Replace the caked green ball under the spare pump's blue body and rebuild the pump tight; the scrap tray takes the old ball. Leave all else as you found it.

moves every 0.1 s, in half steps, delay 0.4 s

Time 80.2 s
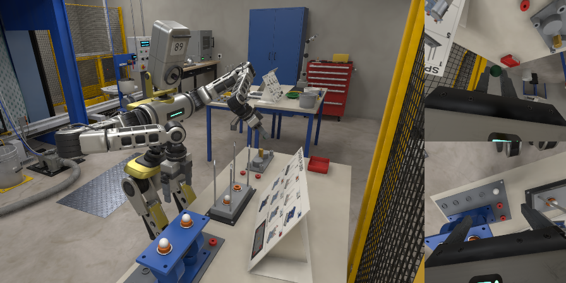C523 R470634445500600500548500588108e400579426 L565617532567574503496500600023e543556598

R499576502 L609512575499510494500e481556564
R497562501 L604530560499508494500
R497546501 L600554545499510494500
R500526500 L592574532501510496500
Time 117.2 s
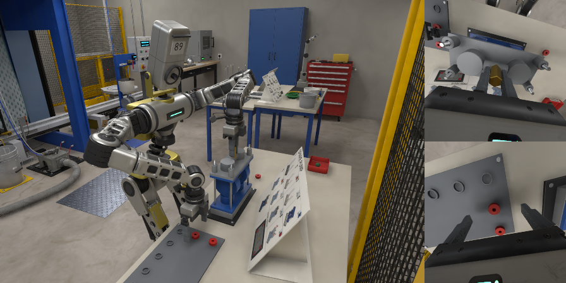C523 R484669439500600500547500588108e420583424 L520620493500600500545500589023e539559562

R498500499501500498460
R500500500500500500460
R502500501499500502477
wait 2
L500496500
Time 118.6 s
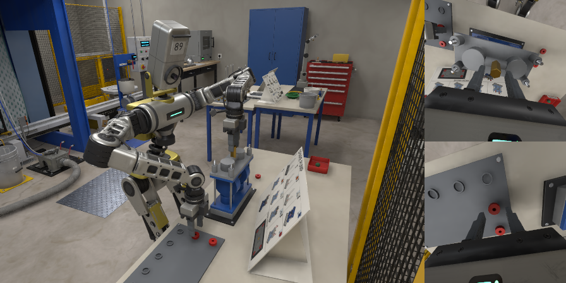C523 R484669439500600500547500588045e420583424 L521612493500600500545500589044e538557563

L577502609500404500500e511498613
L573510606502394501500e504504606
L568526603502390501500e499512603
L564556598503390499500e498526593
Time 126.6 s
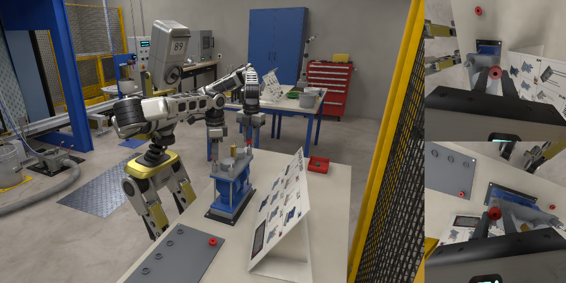C523 R501615475500600500493500600028e441560435 L539616511500600500580500440027e543555583

hold
R500508500 L500508500
R502514501 L500514500
R502520501 L500516500
R503524502502502501500 L500516500500504500500
R502526501502520501500 L501512498500522500500
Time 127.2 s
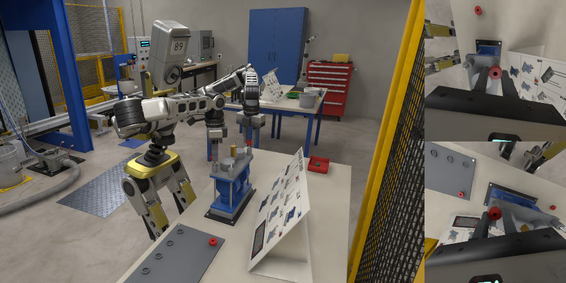C523 R501616475500600500493500600028e441560435 L539617511500600500580500440027e543555583

R502524501502546501500e501496503 L501506498501546503500
R498506499500578500500e497482508 L500502500500578500500
R497496501500602500500 L502502501500604500500
R497496501502614501500e495476511 L502502501500616500500
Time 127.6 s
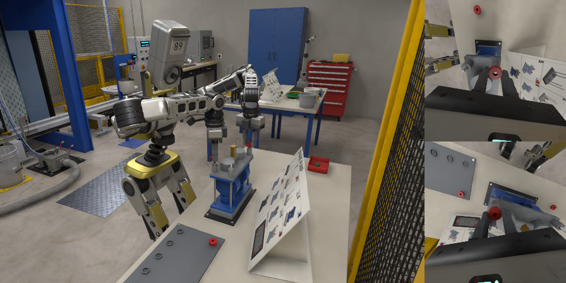C523 R502617475501600500496500600028e442561435 L539620511501600499578499437027e544557583

R497496501502618501500 L502502501500618500500e507518500
R498496503500618500500 L502502501500618500500
R498496503500618500500 L503502499500618500500
R498496503500618500500e494470516 L503502499500620500500
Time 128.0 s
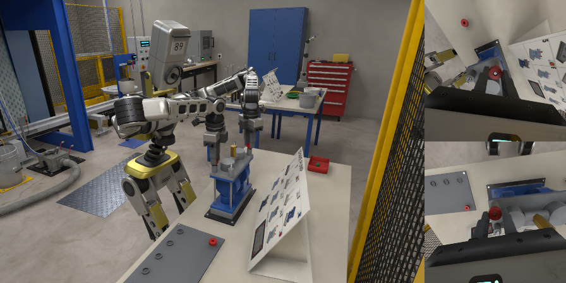C523 R502620474501600500554500584028e441557436 L539620511500600500527500404027e546561583

R499496502500618500500 L503502499500620500500
R501496503501618498500e495468518 L503504499500618500500
R501496503501618498500 L501504498500618500500
R501496503501616498500e496468524 L501504498500620500500
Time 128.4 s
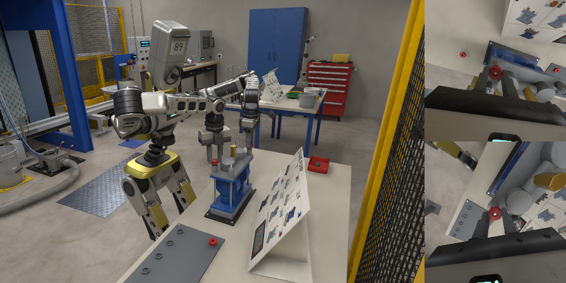C523 R501620474500600499599500513028e440552439 L539620512500600500444500417027e547565583

R503496502501616498500 L501504498500620500500e502510497
R503496502500618500500 L499504497500618500500
R503496502500618500500e499482516 L499502497500618500500
R503496499498618499500e498492506 L499502497500620500500
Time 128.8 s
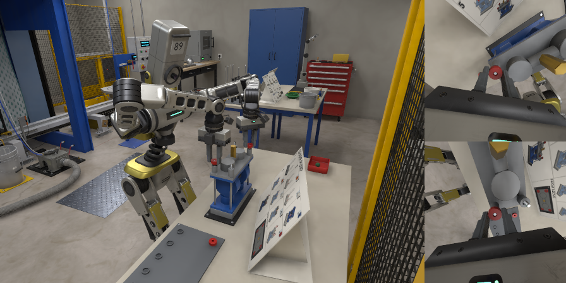C523 R501620474500600499581500441028e439547442 L539620512500600500402500479027e548568583

R503496499499618497500e498496503 L499502497500620500500
R504496498498616499500e500500500 L498502496499620502500
R504496498498616499500e501502498 L498502496500618500500
R504498498498618499500 L498502496500618500500
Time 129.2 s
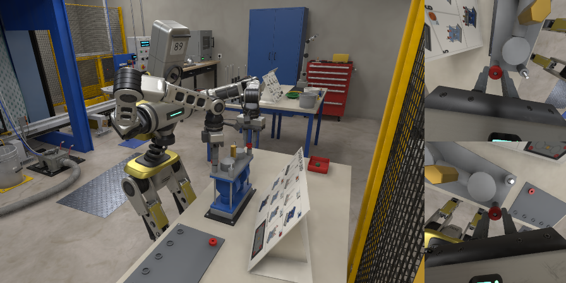C523 R501620475499600500507500400028e439542447 L539620512500600500421500562027e549570583

R502498497498618499500e499496504 L498502496500620500500
R502498497498618499500e498502499 L498502499500620500500
R501498496500612500500e500500500 L498502499502614501500
R501498496500590500500 L498502499502592501500
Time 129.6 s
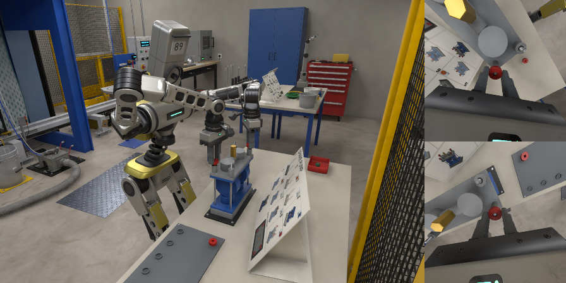C523 R501620475499600500429500430028e439542446 L540620512501600500497500600027e550573582

R501498496499564502500 L498502499500564500500
R499498494499534502500 L500502500500534500500
R498498496
R498498496497502501500
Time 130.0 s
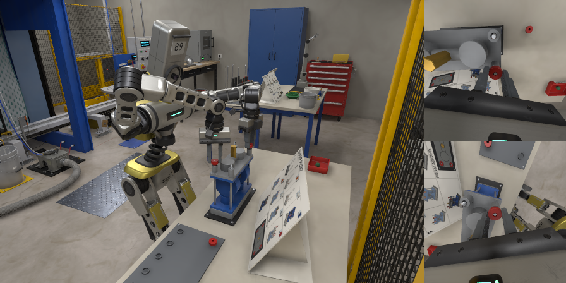C523 R501620475500600501400500508028e439541447 L539620511501600500575500567027e550576582

hold
hold
R500500500500500500500
hold
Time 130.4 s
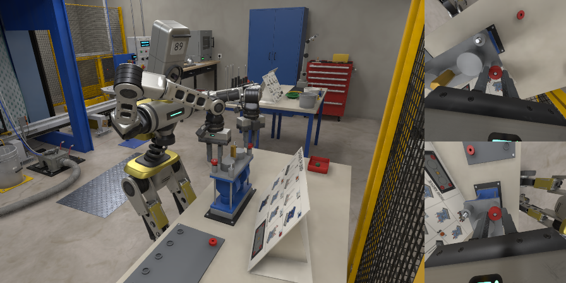C523 R502620475500600501407500537028e439539449 L539620511500600500591500541027e550577582

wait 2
R499498497500478500515 L500502500500478500515
R498498496499452502509 L499502502500452500509
R498498496500422500500 L499500502500422500500
R500500500500400500500 L500498500500398500500
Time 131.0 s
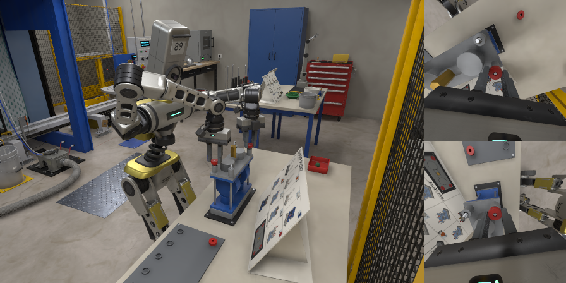C523 R502620475500600501407500538028e439539449 L539620511500600500591500541027e550577582

R500500500500390500500 L500500500500386500500
R500500500500388500500e502526479 L500502500500384500500e497486501
R500500500500386500500 L500502500500384500500
R498500499500386500500 L500500500500384500500
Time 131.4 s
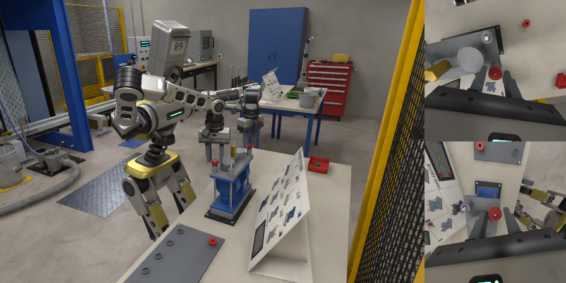C523 R501619475500600500400499505037e439542446 L539621512501600500573500568036e550577582

R499500497500388500500 L500498500499384502500
R501502498501388498500e500522486 L500498500500386500500e496482502
R502502501501386498500 L500498500500386500500
R501502503500386500500 L498500499500384500500
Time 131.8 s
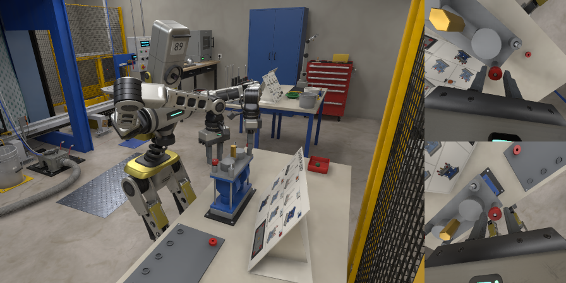C523 R501619475499600500429499430037e440548441 L539621512501600500497500600036e550574582

R500502500500386500500 L500500500500384500500
R500500500500386500500e502520489 L502500501500384500500
R498500499500388500500 L500500500500384500500
R500500500500388500500 L498500499500384500500e494480501
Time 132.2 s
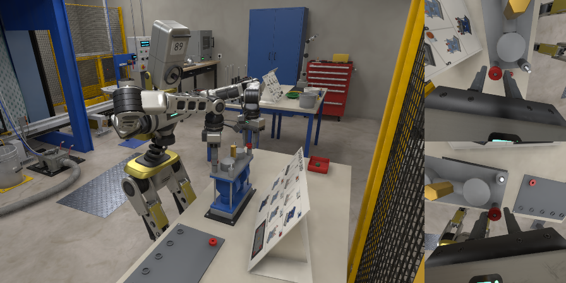C523 R501620475500600500504500400037e440554438 L539620511500600500423500564036e549571582

R500502500500386500500 L500500500500386500500
R500502500500386500500 L501498498500386500500
R500500500500386500500e503516495 L500500500500384500500
R500500500500388500500 L501500498500384500500
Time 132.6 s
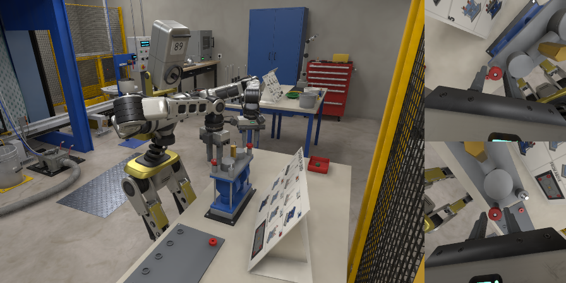C523 R501620475500600500577500437037e441559435 L539620511499600500401500483036e549569583

R500500500500388500500 L500500500500384500500
R500500500500386500500e505516496 L500500500500384500500e491476499
R502500501500386500500 L500500500500384500500
R502500501500390500500 L499498502500390500500
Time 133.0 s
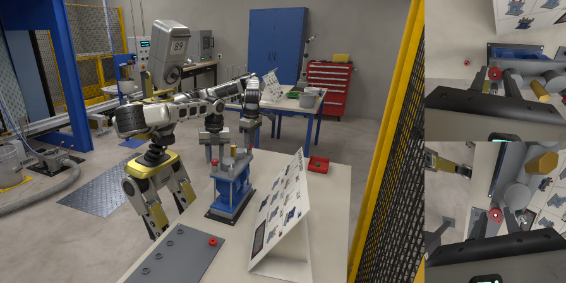C523 R501620475500600500599500516037e442563434 L539621511499600500448500414036e547565583

R500502500500412500500 L499500502502412501500
R500500500500440500500 L500500500500438500500
R500500500500468500500 L500500500500466500500
hold
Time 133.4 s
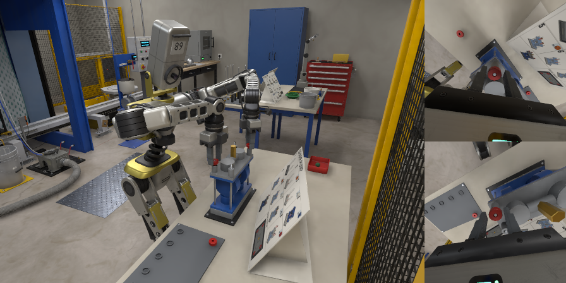C523 R501620475500600500546500589037e443568432 L539620511500600499541499409036e545560583

hold
hold
hold
R500500500500520500483e498488503 L501500498500522500483
